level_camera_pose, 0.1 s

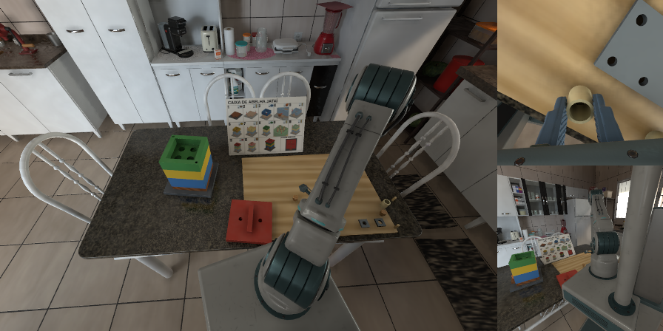R 259 787 349, 0 100 0, 76 0 65, 27. Base. Camera 838, 0 77 64, 100 0 0
R565697337500600500576500565027 B500500500

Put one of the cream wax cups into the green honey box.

R563689341500600500576500565000
